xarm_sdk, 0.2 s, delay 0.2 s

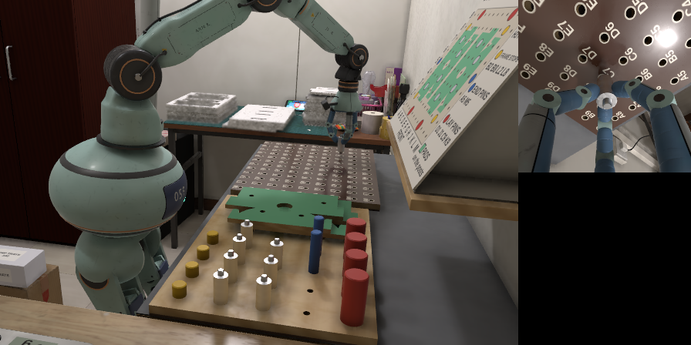R 497 375 952, -1 2 -100, -31 95 2, 15, tips 0 -15 145, 16 8 146, -12 7 145. Base. Camera 500 -1054 1311, -17 93 -32, 98 19 3
arm.set_servo_cartesian([497.1, 375.2, 951.8, 178.8, -0.5, -161.7])
arm.set_gripper_position(87)
arm.move_thumb(0.0, -14.5, 145.0)
arm.move_index(15.8, 8.3, 146.5)
arm.move_middle(-11.5, 7.0, 145.4)
base.move(0.0, 0.0, 0.0)

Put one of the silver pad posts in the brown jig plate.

arm.set_servo_cartesian([501.6, 373.8, 950.2, 178.1, -1.4, -161.7])
arm.set_gripper_position(137)
arm.move_thumb(1.0, 10.6, 129.9)
arm.move_index(-20.1, -13.3, 115.4)
arm.move_middle(22.6, -7.0, 117.6)
